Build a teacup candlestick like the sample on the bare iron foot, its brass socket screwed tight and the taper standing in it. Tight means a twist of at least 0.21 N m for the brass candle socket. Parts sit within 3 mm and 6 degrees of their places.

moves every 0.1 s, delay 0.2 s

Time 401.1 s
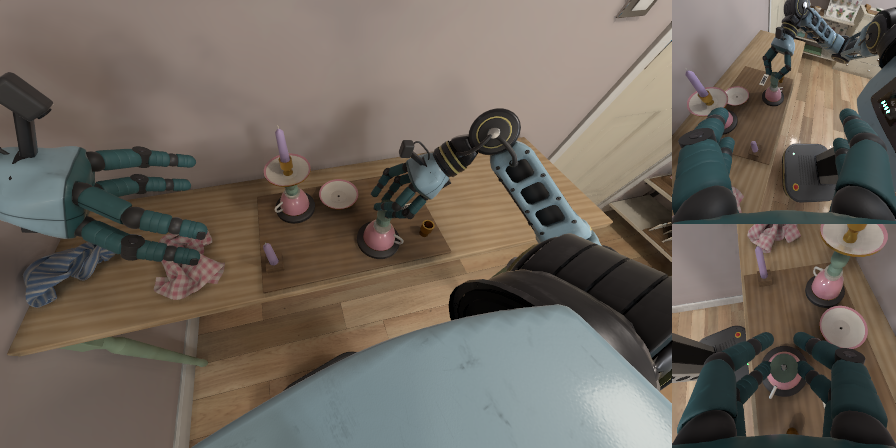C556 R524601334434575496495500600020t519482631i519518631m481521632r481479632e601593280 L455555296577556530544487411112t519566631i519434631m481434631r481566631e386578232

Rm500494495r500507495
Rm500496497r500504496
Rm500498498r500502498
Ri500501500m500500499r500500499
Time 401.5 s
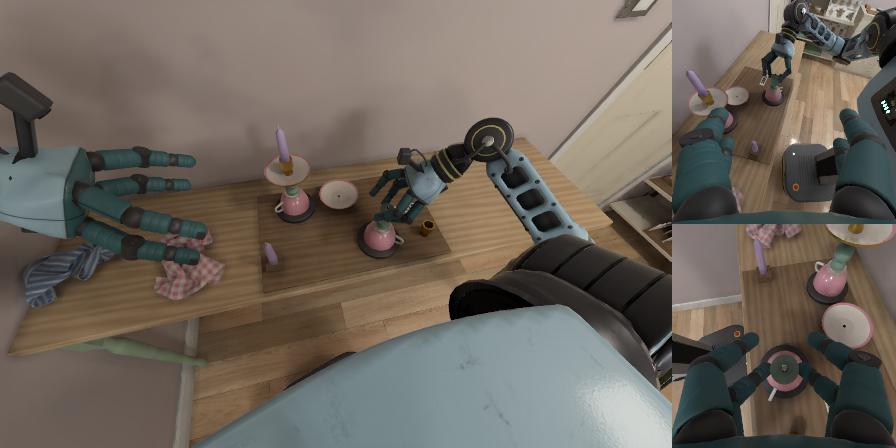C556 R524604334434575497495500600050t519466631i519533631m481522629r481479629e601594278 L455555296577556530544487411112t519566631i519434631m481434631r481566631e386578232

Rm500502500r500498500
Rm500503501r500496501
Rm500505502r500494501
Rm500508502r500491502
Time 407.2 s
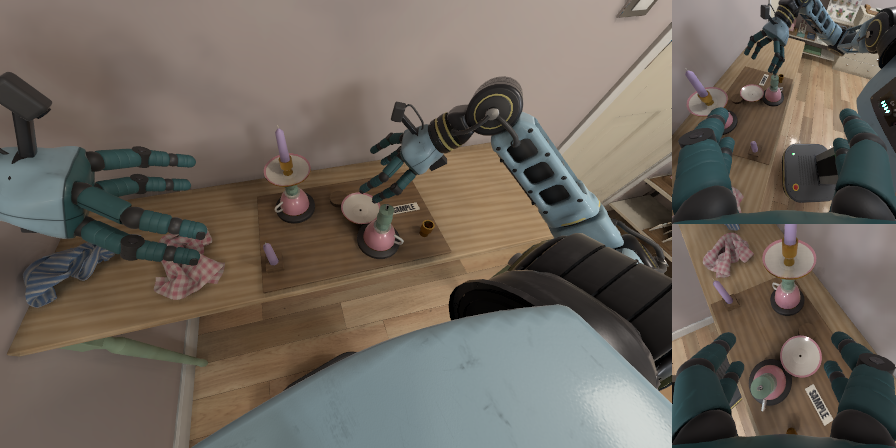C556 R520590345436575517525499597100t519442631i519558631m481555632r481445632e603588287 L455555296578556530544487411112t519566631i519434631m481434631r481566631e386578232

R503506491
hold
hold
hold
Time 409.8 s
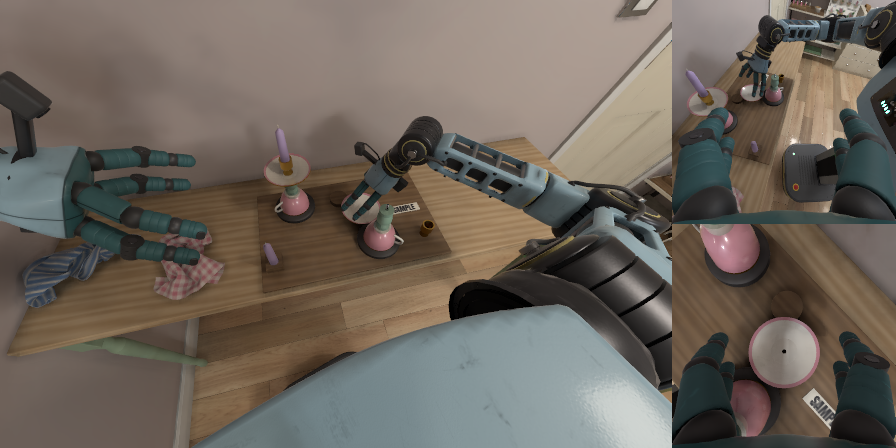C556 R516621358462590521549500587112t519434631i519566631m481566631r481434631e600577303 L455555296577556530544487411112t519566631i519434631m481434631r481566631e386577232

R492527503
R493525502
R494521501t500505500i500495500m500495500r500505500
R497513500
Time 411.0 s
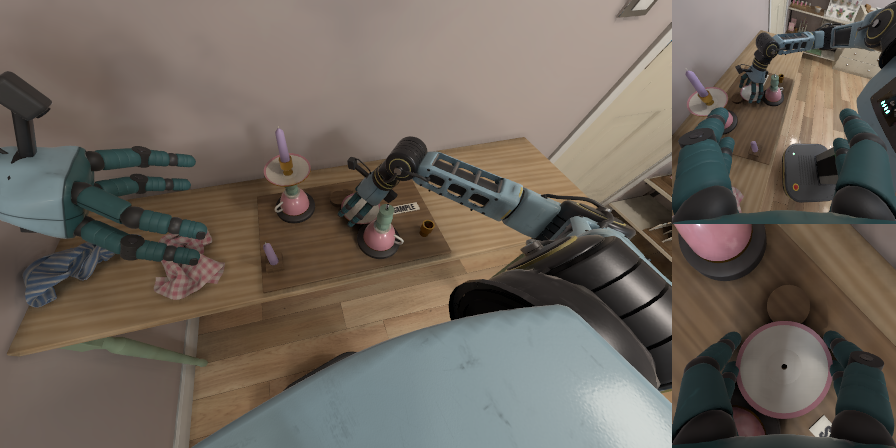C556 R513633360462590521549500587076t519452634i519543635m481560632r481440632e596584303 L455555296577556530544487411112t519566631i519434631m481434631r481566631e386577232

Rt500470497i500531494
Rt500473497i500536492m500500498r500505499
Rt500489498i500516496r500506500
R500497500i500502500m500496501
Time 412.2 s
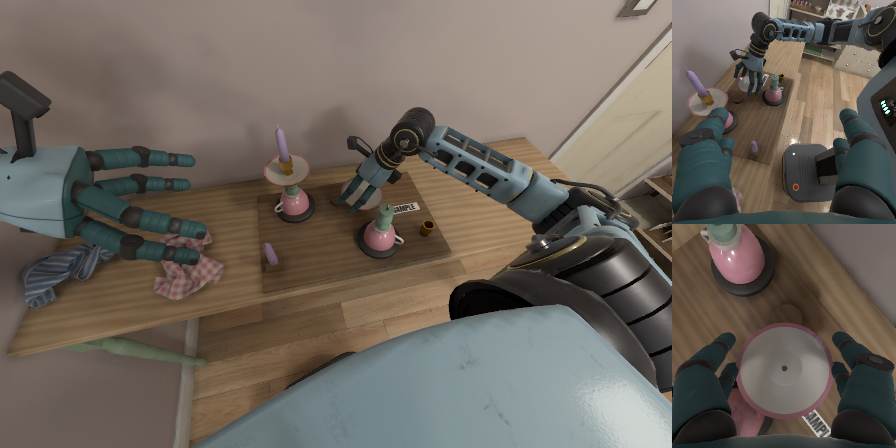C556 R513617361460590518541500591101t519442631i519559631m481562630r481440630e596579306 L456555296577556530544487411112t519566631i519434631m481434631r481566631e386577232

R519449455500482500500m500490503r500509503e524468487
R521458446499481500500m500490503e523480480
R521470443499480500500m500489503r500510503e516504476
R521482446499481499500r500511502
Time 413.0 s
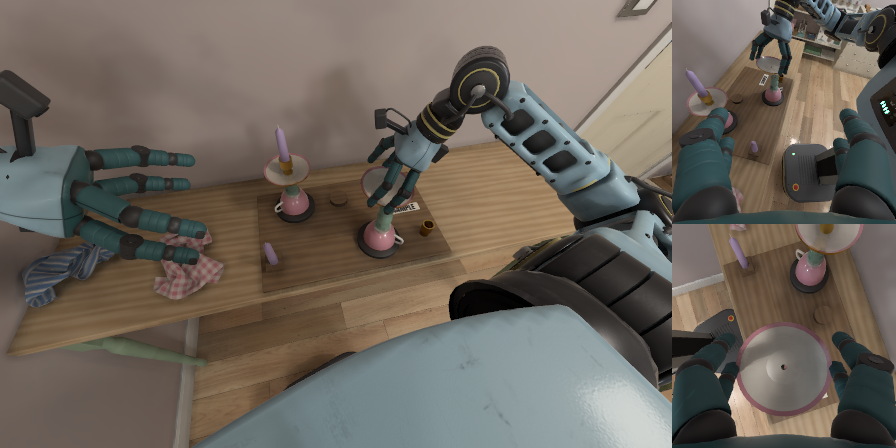C556 R522589337456590504506499600101t519442631i519558631m481560631r481440631e604575299 L455555296578556530544487411112t519566631i519434631m481434631r481566631e386577232

R501504497m500487502
hold
Rm500486502r500513503
Rr500514503
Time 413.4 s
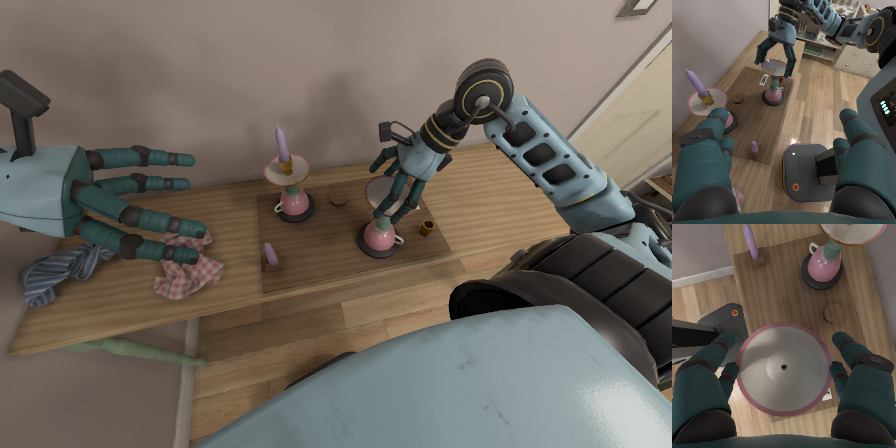C556 R523592334456590501501500600101t519442631i519558631m481560631r481440630e604578296 L455555296577556530544487411112t519566631i519434631m481434631r481566631e386577232

Rm500486502
Rm500486503r500515503
Rm500485503r500516503
R499501499500500497500
R498503499500500494500m500484503r500516503
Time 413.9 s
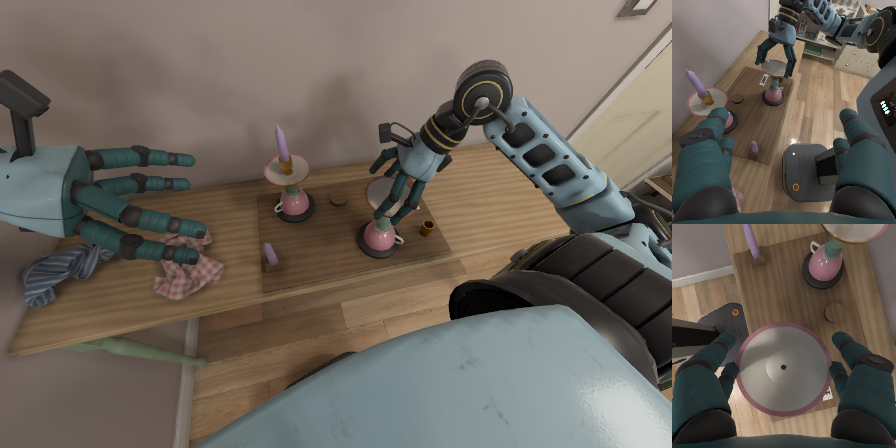C556 R523593334456590500501500600101t519442631i519558631m481560630r481440630e604578296 L455555296577556530544487411112t519566631i519434631m481434631r481566631e386577232

R496505499500499491500r500517503
R496506499500499490500
R498506499500500491500m500483503
R499506499r500518503
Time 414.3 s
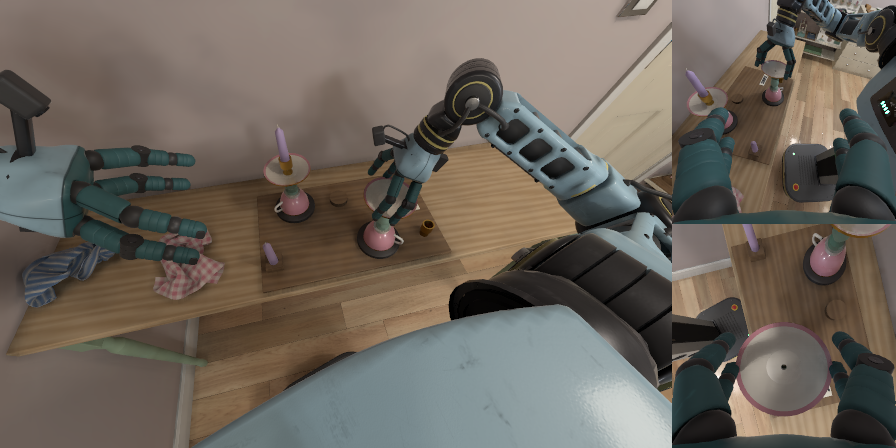C556 R523594334461592500501500600101t519442631i519558631m481560631r481440631e604574298 L455555296577556530544487411112t519566631i519434631m481434631r481566631e386577232

R501507499
R501507499m500482503
R501507499r500519503
Rm500481503
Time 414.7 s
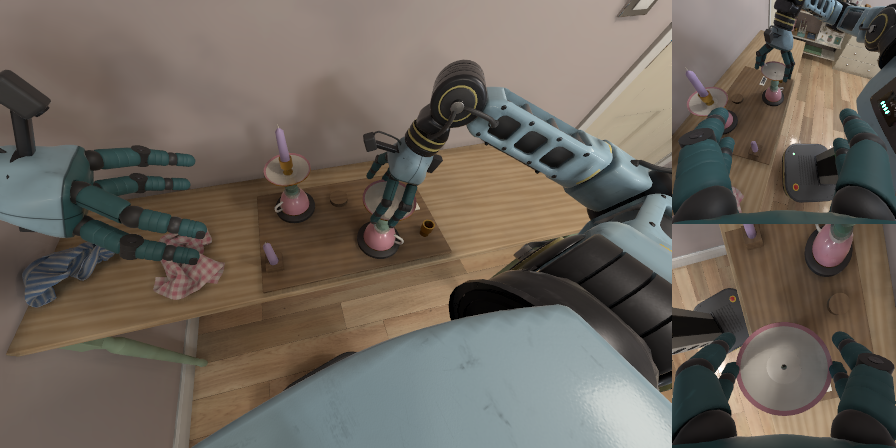C556 R522596334468595500501500600101t519442631i519558631m481560631r481440631e605566301 L455555296577556530544487411112t519566631i519434631m481434631r481566631e386577232

R500502498
Rr500520503
Rm500480503
hold
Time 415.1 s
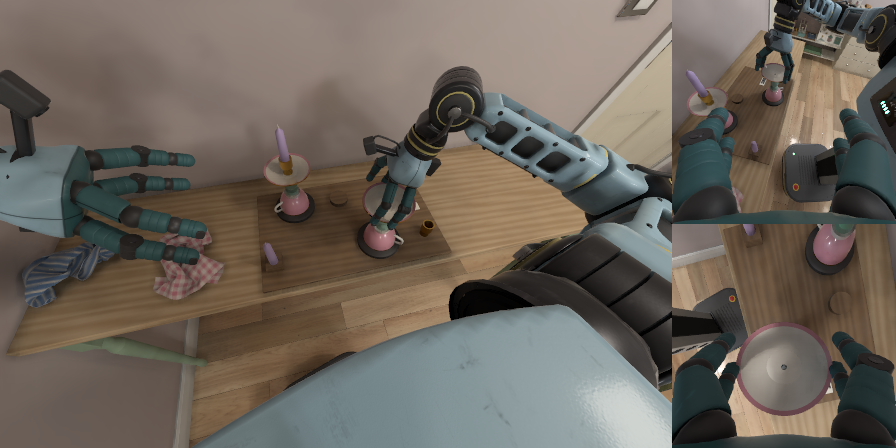C556 R522598334468595500500500600101t519442631i519558631m481560631r481440631e605568301 L455555296577556530544487411112t519566631i519434631m481434631r481566631e386577232

Rr500521503
R500500499m500479503
R500503499
R500507499t500494500i500506500m500485505r500515505
R500507499t500492500i500508500m500488506r500512506
R500505498m500489506r500511506
Rm500490505r500510505
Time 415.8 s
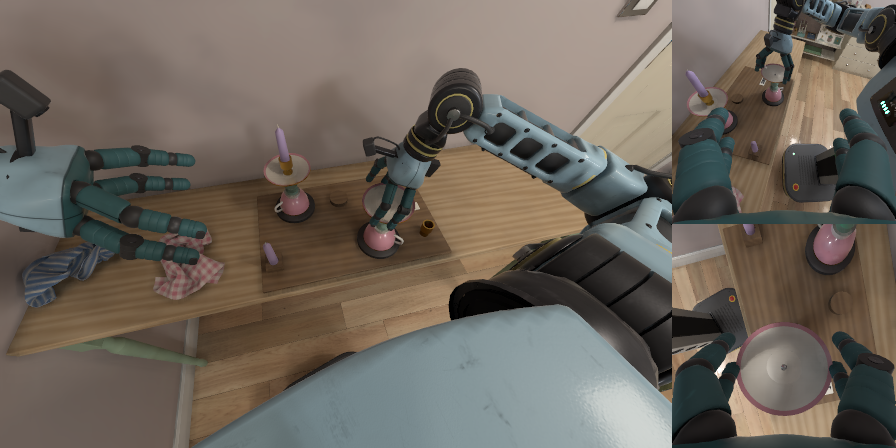C556 R522599334468595500500500600103t519440631i519559631m481560631r481440631e605568301 L455555296577556530544487411112t519566631i519434631m481434631r481566631e386577232

Ri500501500m500491504r500510504
Rm500492503r500508503
R500502499m500492502r500507502
Rm500493502r500506501
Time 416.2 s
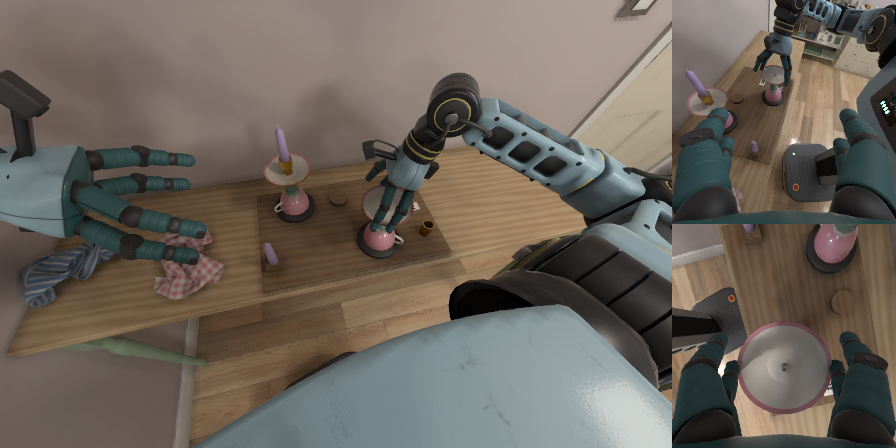C556 R522600334468595500501500600112t519434631i519566631m481561634r481440634e605569301 L455555296577556530544487411112t519566631i519434631m481434631r481566631e386577232

Rm500494501r500505501
Rm500495501r500504500
R501500499m500496501r500503500
R505492499500503499500m500497500r500503500
R512484499500507497500m500498500r500502500
R526483500499512494500m500499500r500501500
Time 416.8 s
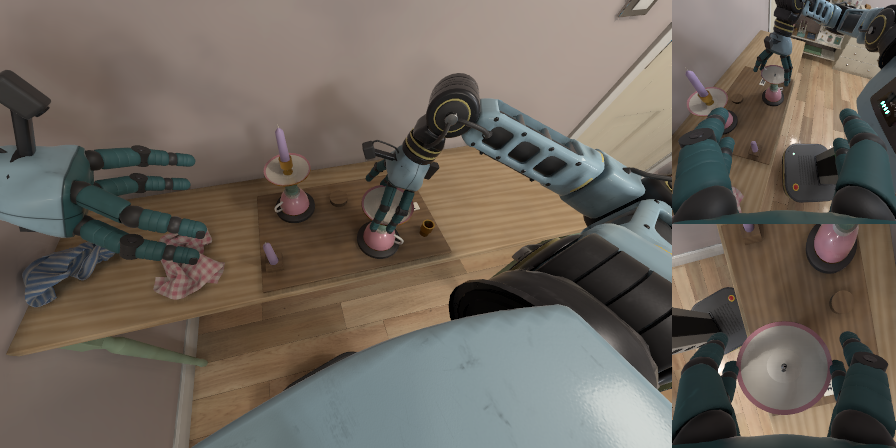C556 R522600334468595500501500600112t519434631i519566631m481562633r481439633e605569300 L455555296577556530544487411112t519566631i519434631m481434631r481566631e386577232

R540487501499517492500t500506500i500494500m500503499r500498499
R553495502498520491500t500512500i500488500m500505498r500496498e506521474
R560500502498521490500t500512500m500505498r500495499e511513468
R564503502497522490500t500511500i500489500m500504499r500497499e515502465
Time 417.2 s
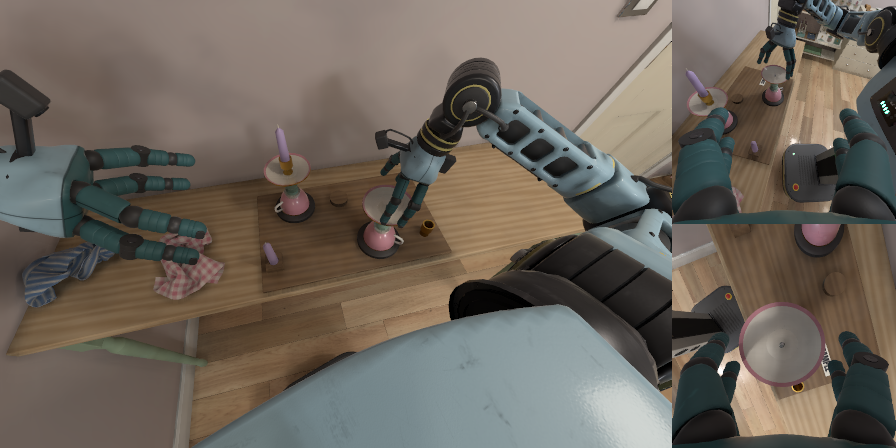C556 R531595335473596503513500599111t519437631i519564631m481561633r481439632e606571298 L455555296578556530544487411112t519566631i519434631m481434631r481566631e386577232

R563505502497522489500t500511500i500489500e516494466
R560510502496522489500t500512500i500489500e515491469
R554517502496522489500t500511500i500489500e511492473
R543529501495522489500t500511500i500489500
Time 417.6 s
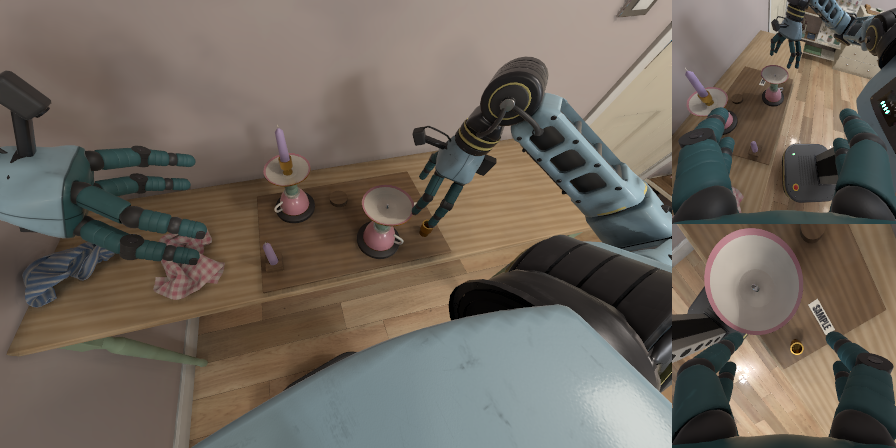C556 R550597336483598505536501593082t519452631i519550632m481566631r481435631e609576287 L455555296578556530544487411112t519566631i519434631m481434631r481566631e386577232

R530540500495521490500t500510500i500489500
R515548498496519491500t500505500i500491500
R503549497497515493500t500504500i500496500
R497542497498511495500t500501499m500498500r500502500
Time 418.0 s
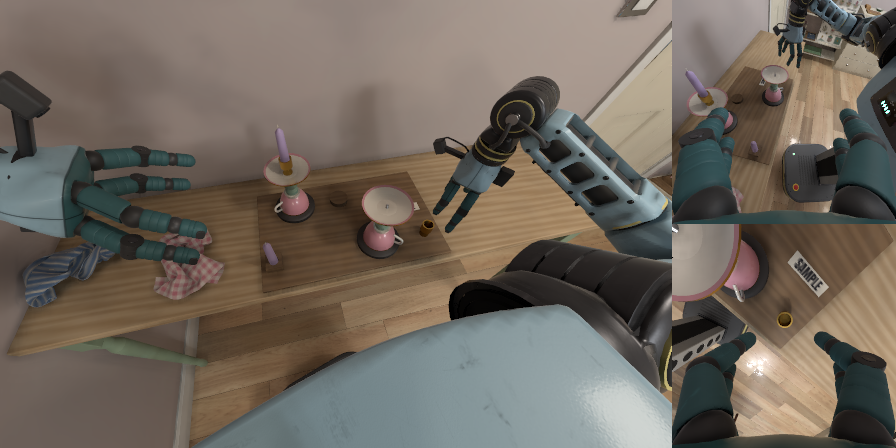C556 R563606337494600503557501582057t519465631i519538632m481566632r481435631e612575279 L455555296577556530544487411112t519566631i519434631m481434631r481566631e386577232

R494532497499507497500t500509499i500487498m500484504r500515504
R495520497t500501500i500498500m500496500r500504500
R497510498500502499500m500491499r500510500
R498504498500501500500i500504500m500495497r500506498
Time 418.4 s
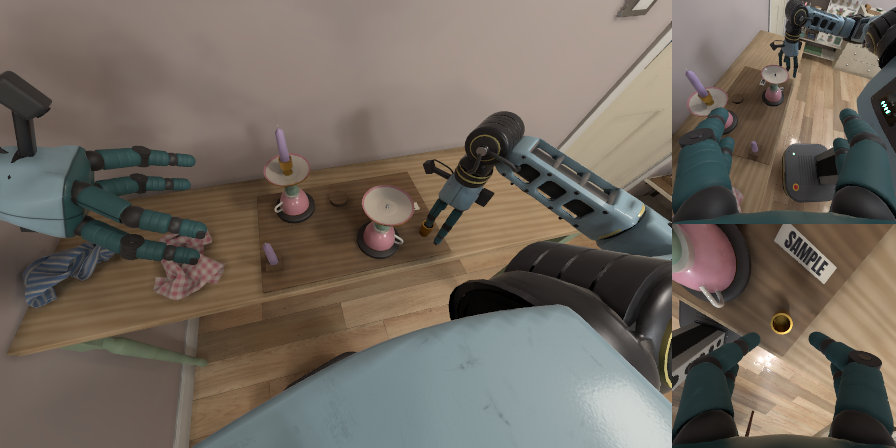C556 R563618337499600500566500575050t519468631i519534631m481563632r481438632e612574279 L455555296577556530544487411112t519566631i519434631m481434631r481566631e386577232

Rt500498500m500493498r500508498
Rm500491499r500509499
Rm500489500r500510500
R500499499m500488500r500512500
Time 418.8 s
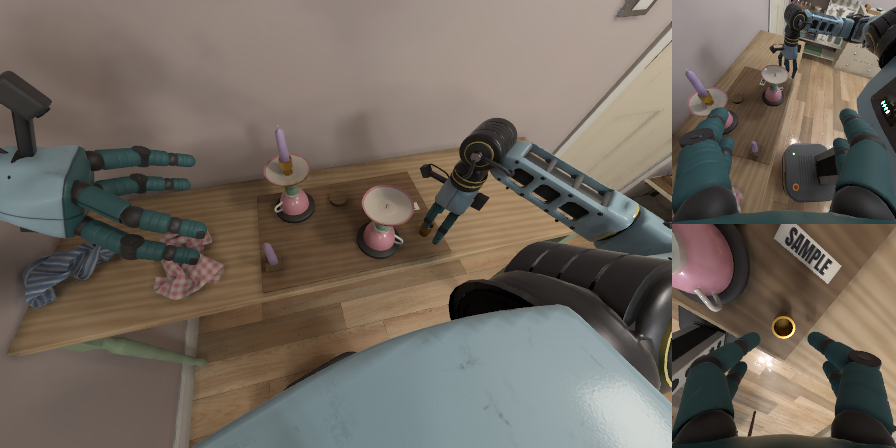C556 R562621336500600500567500574049t519468631i519533631m481552631r481450631e612574279 L455555296577556530544487411112t519566631i519434631m481434631r481566631e386577232

Rm500488500r500512500
Rm500488500r500510500
R500501499t500510498i500484497m500485499r500514499
R500510499t500499500i500500501m500496500r500504500
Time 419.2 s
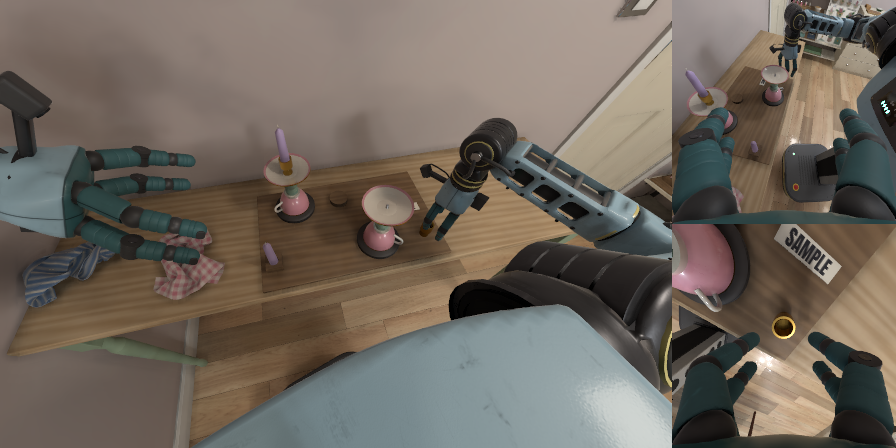C556 R562621336500600500567500574050t519467631i519533631m481541631r481460631e612574279 L455555296577556530544487411112t519566631i519434631m481434631r481566631e386577232

R499520499t500498500i500502500m500499500
R499525499
R499524499t500507500i500493500m500494500r500506500
R500517499t500512500i500488500m500488500r500512500
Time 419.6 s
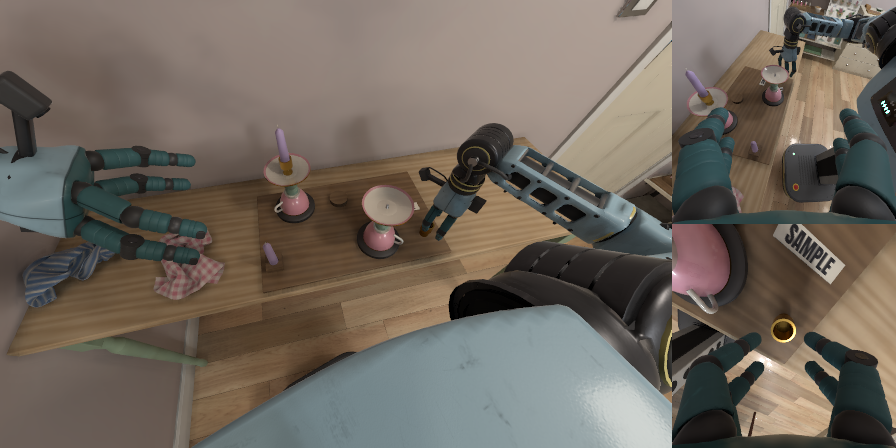C556 R562624336500600500567500574046t519468631i519530631m481532631r481468631e612574279 L455555296577556530544487411112t519566631i519434631m481434631r481566631e386577232

R500510499m500488500r500512500
Rt500512500i500488500m500488500r500513500
Rt500502500i500495500m500495500r500506500
Rt500499500i500501500m500495500r500506500
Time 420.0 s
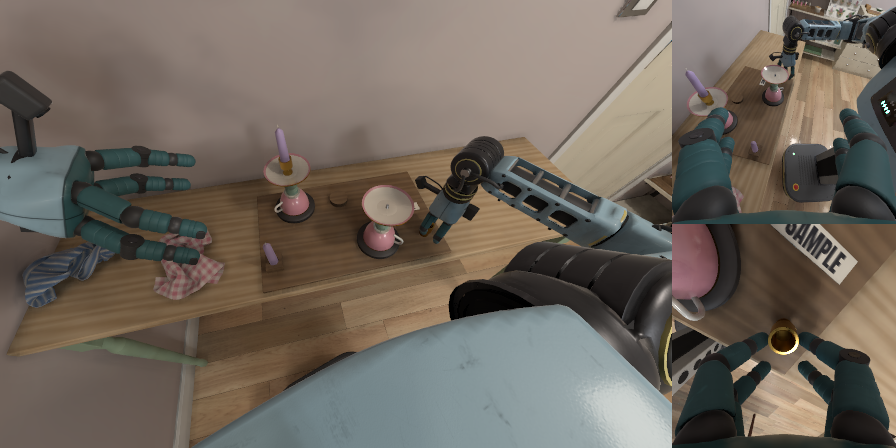C556 R562630336500600500567500574027t519478631i519521631m481523631r481478631e612574279 L455555296577556530544487411112t519566631i519434631m481434631r481566631e386577232

Rt500502499i500496498m500498499r500502499
Rt500508498i500490497m500493497r500507497
Rt500512497i500484495m500487495r500512495
R500498499500499500500t500513496i500481493m500485494r500515494
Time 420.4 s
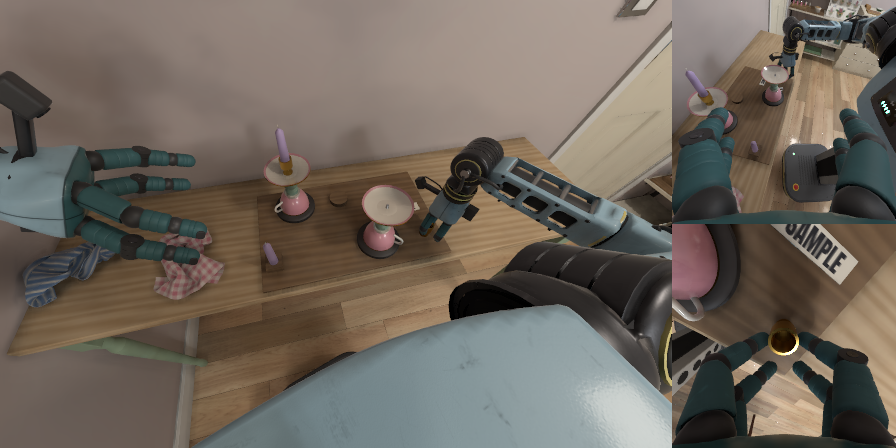C556 R562630336500600500567500574027t519478631i519521631m481517631r481485631e612574279 L455555296577556530544487411112t519566631i519434631m481434631r481566631e386577232

R501487499500495500500m500489496r500511495
R503475500500490500500r500506497
R505460500500483500500m500496498
R505451500500479500500r500504498
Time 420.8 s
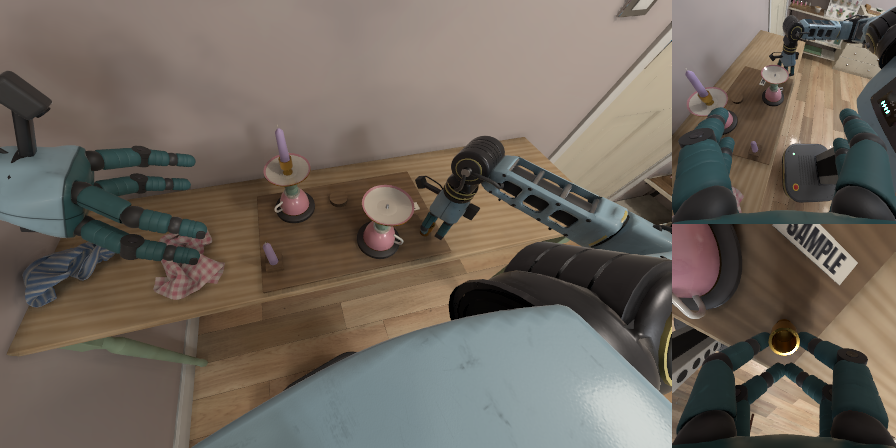C556 R562629336500600500565500576024t519480631i519520631m481507627r481494627e612574279 L455555296577556530544487411112t519566631i519434631m481434631r481566631e386577232

R504447500500475500500
R502447500500474500500
R499451501500473500500
R496455501500473499500
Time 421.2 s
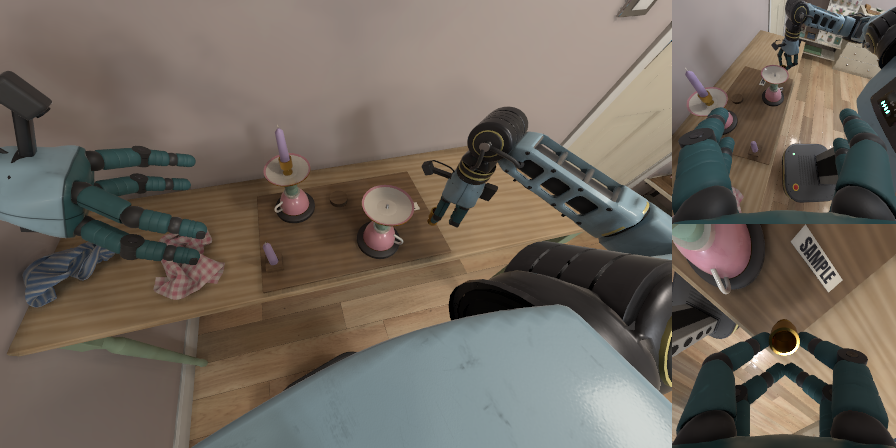C556 R563614337500600500547500588024t519480631i519520631m481507627r481494627e612573279 L455555296577556530544487411112t519566631i519434631m481434631r481566631e386577232

R493459501500473499500
R490463500500474499500
R487468500500474500500
R484472500499474500500
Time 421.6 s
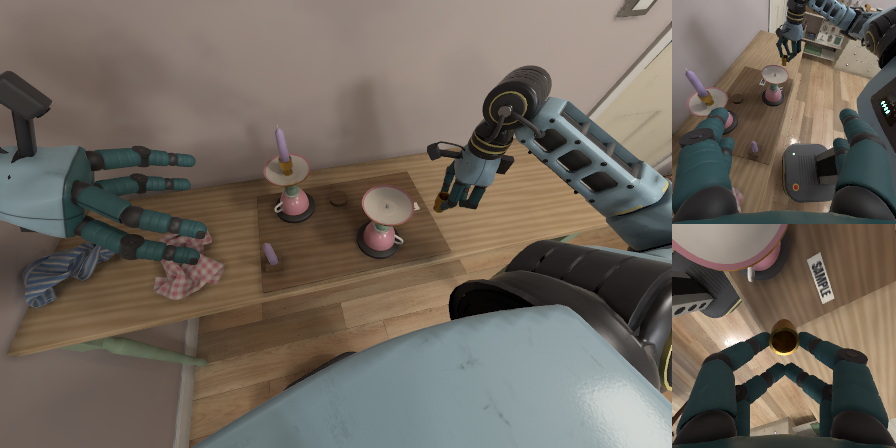C556 R562600337500600500520500598024t519480631i519520631m481507627r481494627e612570284 L455555296577556530544487411112t519566631i519434631m481434631r481566631e386577232

R481477500499473500500
R479482500499473500500
R475487500500473501500
R472491499500474501500
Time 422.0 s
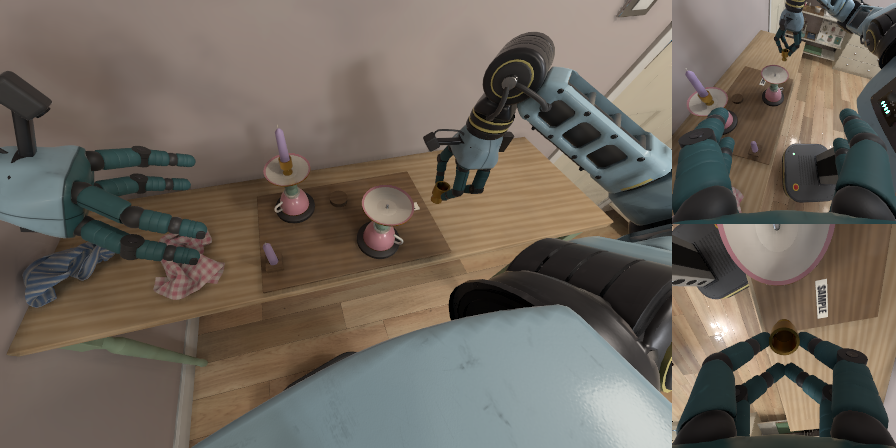C556 R557592338500600500491500600024t519480631i519520631m481507627r481494627e611565290 L455555296577556530544487411112t519566631i519434631m481434631r481566631e386577232

R470493499500474501500
R469495499500474500500
R468496500500474501500
R467497500500474501500
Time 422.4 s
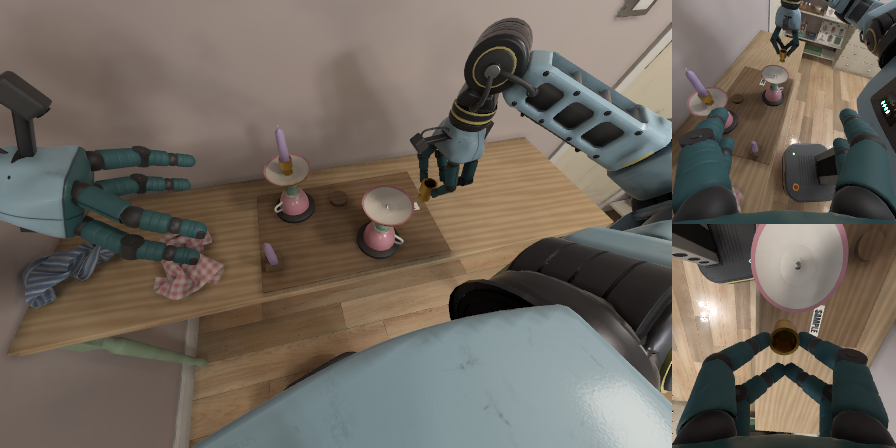C556 R549589338501600500463500593024t519480631i519520631m481507627r481494627e610558297 L455555296577556530544487411112t519566631i519434631m481434631r481566631e386577232

R468498500500474501500
R468499499500474501500
R470499499500474501500
R473501499500476501500e485479516
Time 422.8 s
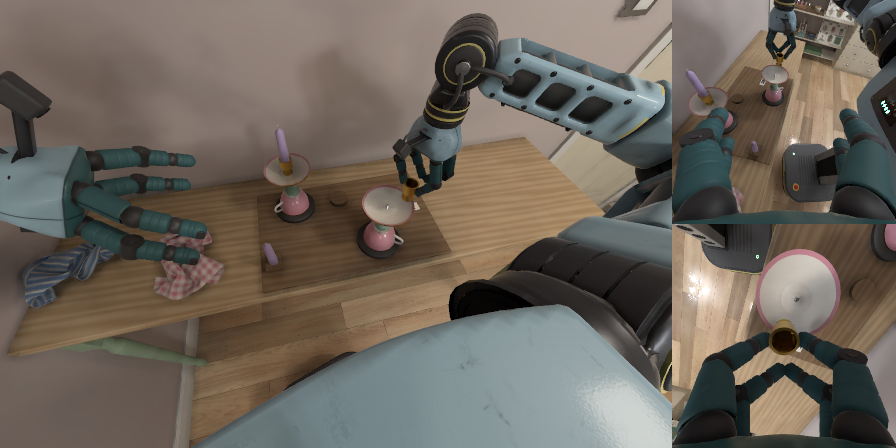C556 R539588338501600500439501579024t519480631i519520631m481507627r481494627e606547303 L455555296577556530544487411112t519566631i519434631m481434631r481566631e386577232

R480504499500481501500
R487507499500486501500
R493507499
R497504499500495501500
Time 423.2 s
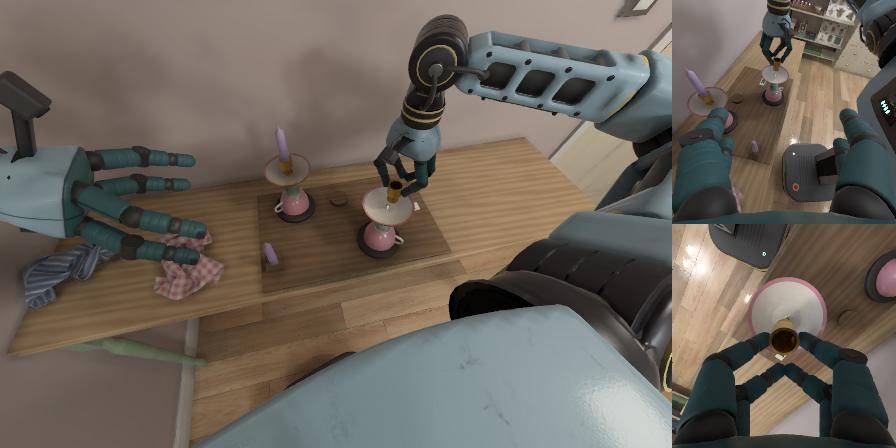C556 R531589338501600500421501561024t519480631i519520631m481507627r481494627e601540309 L456555296577556530544487411112t519566631i519434631m481434631r481566631e386577232

hold
hold
hold
hold
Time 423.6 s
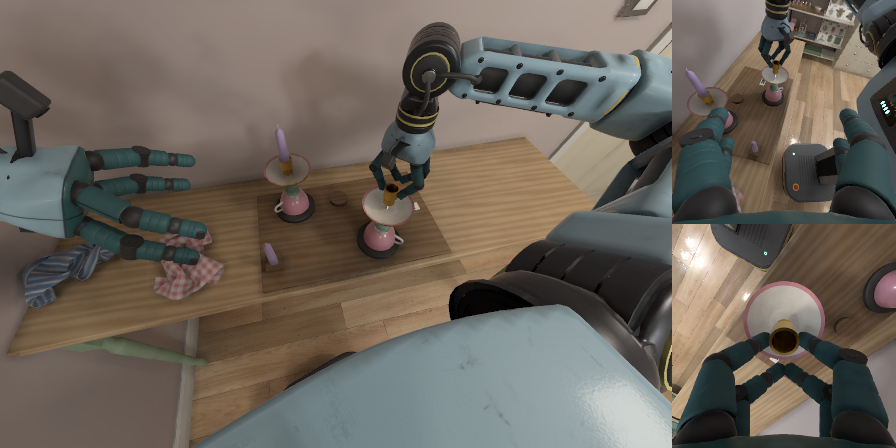C556 R530591338500600500418500557024t519480631i519520631m481507627r481494627e600539310 L455555296577556530544487411112t519566631i519434631m481434631r481566631e386577232

R500501499
R500503498
R500505498
R500506498
R500507498
R500507499
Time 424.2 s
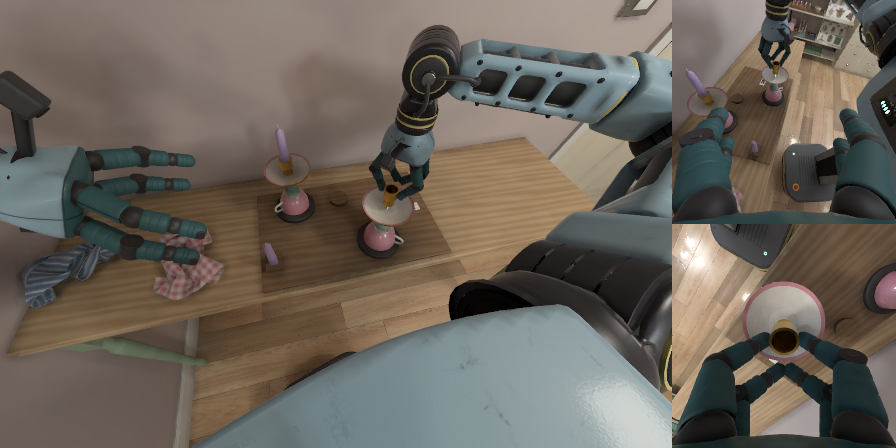C556 R530592338500600500418500557024t519480631i519520631m481507627r481494627e600539310 L455555296577556530544487411112t519566631i519434631m481434631r481566631e386577232

R500507499
R500507499
R500506498
hold
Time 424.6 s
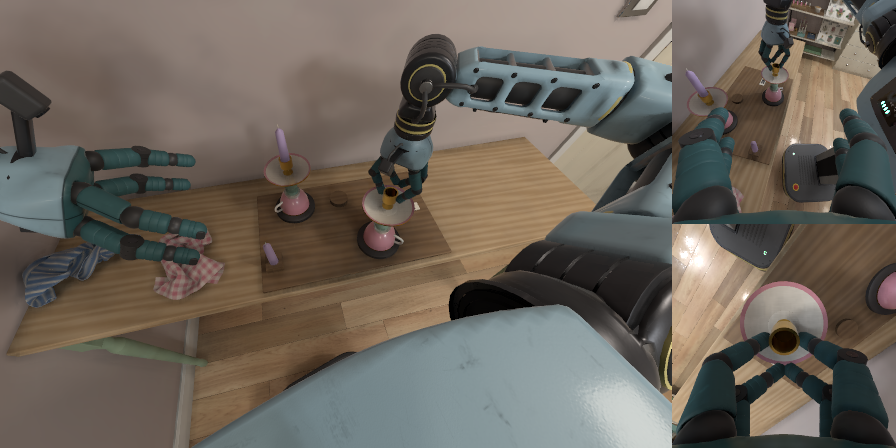C556 R530594338500600500418500557024t519480631i519520631m481507627r481494627e600540310 L455555296577556530544487411112t519566631i519434631m481434631r481566631e386577232

R500499499
hold
hold
hold
hold
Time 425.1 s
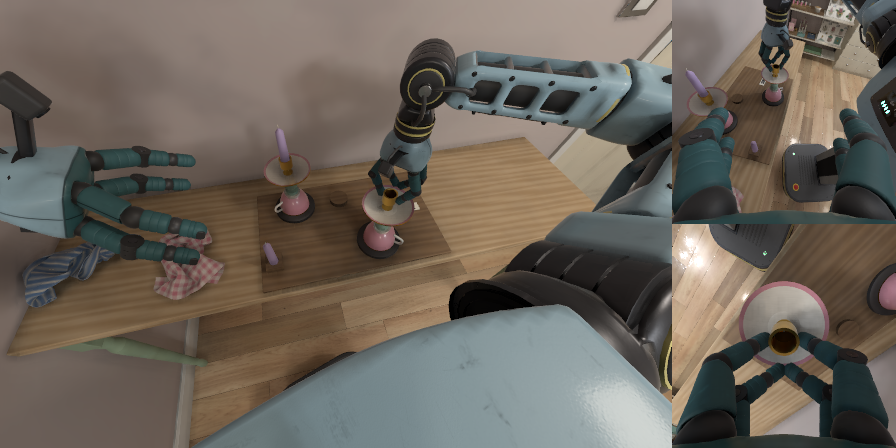C556 R530595338500600499418500557024t519480631i519520631m481507627r481494627e601540310 L455555296577556530544487411112t519566631i519434631m481434631r481566631e386577232

hold
R503499496501524500500
R505500493501549500500
R506500490500569500500
R505500488500577500500
R503500486500580500500
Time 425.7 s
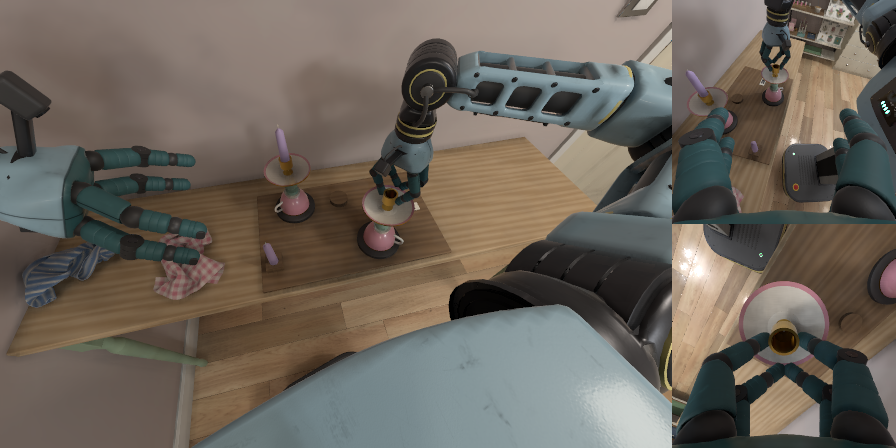C556 R530595338500600500429500571024t519480631i519520631m481507627r481494627e601541309 L455555296577556530544487411112t519566631i519434631m481434631r481566631e386577232

R500500486500581500500
R497500486500581500500
R494500487499581500500e498498502
R492500489499581500500e496495504
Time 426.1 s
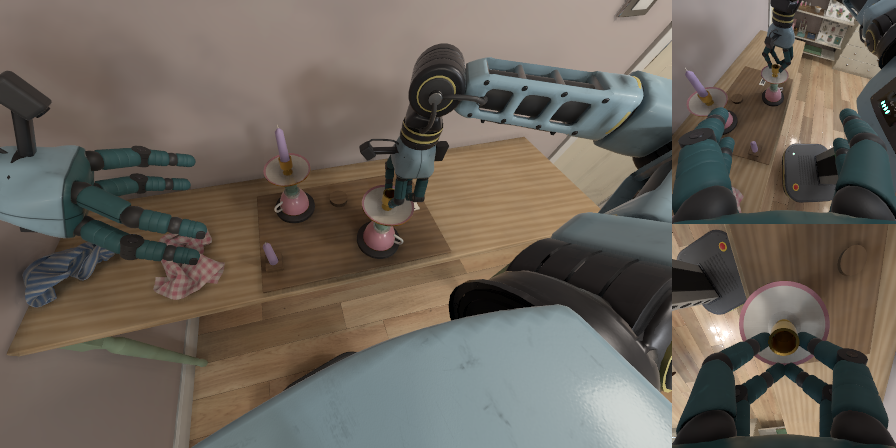C556 R531595335500600500494500600024t518480631i519520631m481507627r481494627e603543307 L455555296577556530544487411112t519566631i519434631m481434631r481566631e386577232

R490500491499581500500e494493506
R488499493500581500500e493490507
R487500496500581499500e490489510
R487500499500581499500e489486510
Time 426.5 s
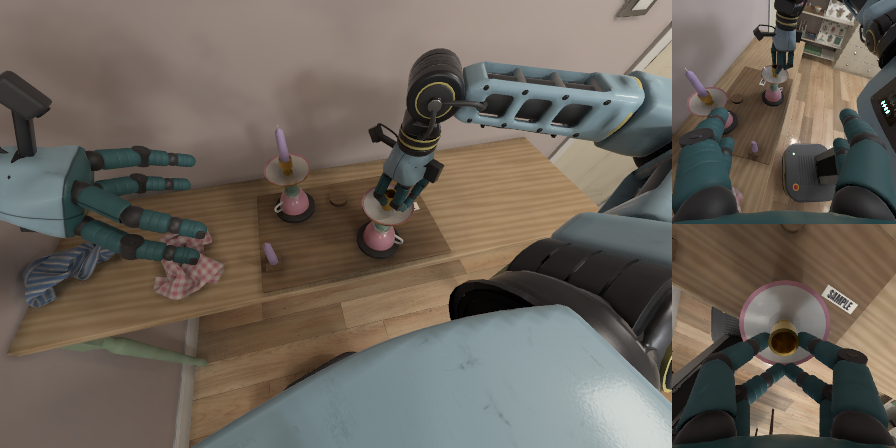C556 R529595331500600500580500560024t518480631i519520631m481507627r481494627e603542308 L455555296577556530544487411112t519566631i519434631m481434631r481566631e386577232

R487500502500581500500
R488500504500581500500
R489500507500582500500
R491500509500581500500e490488507
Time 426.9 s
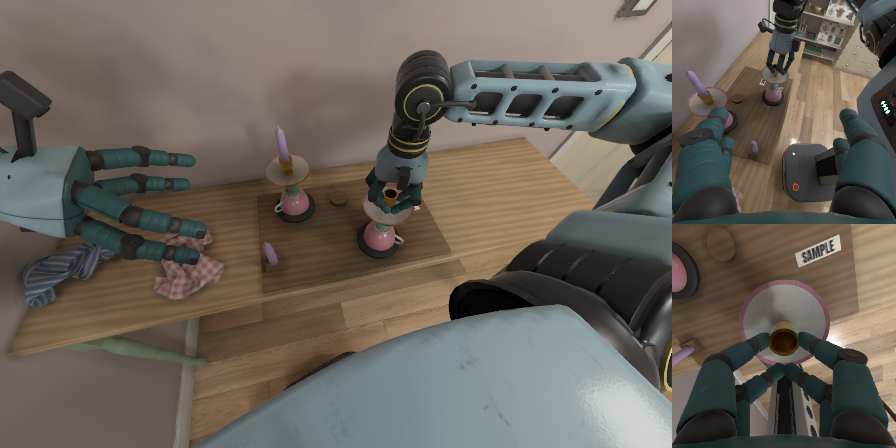C556 R526595330500600500598500478024t518480631i519520631m481507627r481494627e600538311 L455555296577556530544487411112t519566631i519434631m481434631r481566631e386577232

R493500511500581500500e492491506
R496500512500581500500e492493505
R499500513500581500500e494494503
R502500512500581500500e497496501
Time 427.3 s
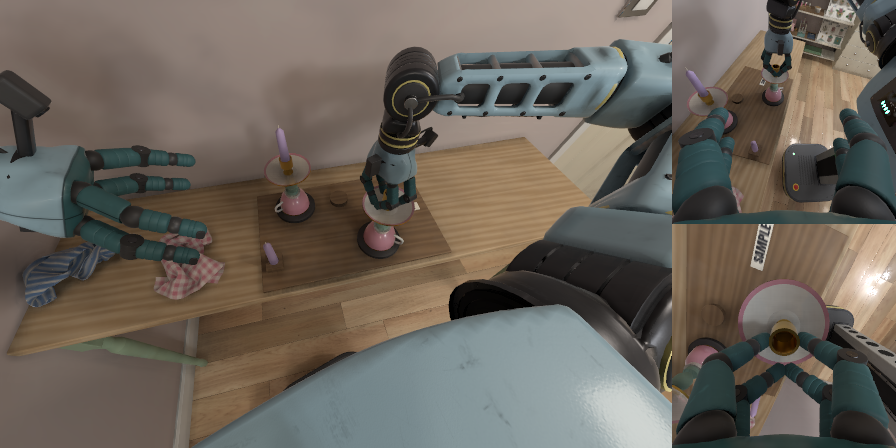C556 R523595332500600500545500411024t518480631i519520631m481507627r481494627e596534313 L455555296577556530544487411112t519566631i519434631m481434631r481566631e386577232

R505500512501581499500e499498500
R507500510500581499500e502500499
R510500509500581499500
R511500506500581500500
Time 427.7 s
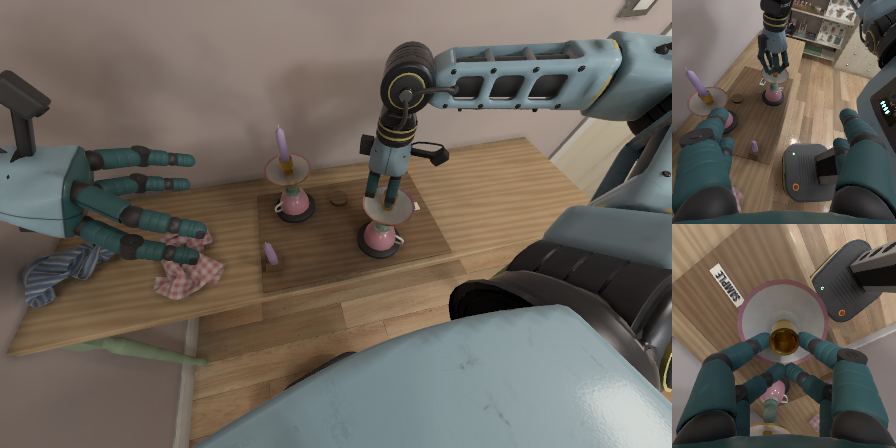C556 R522595336500600500461499408024t518480631i519520631m481507627r481494627e595532313 L455555296577556530544487411112t519566631i519434631m481434631r481566631e386577232

R512500503501577500500t500508498i500486496m500497499r500503499
R509500501501555500500t500503500i500495499m500499500r500501500
R505500499500527500500t500499500i500501500m500501500r500499500
R498500498500488500500t500497500i500503500m500503500r500497500e496500503
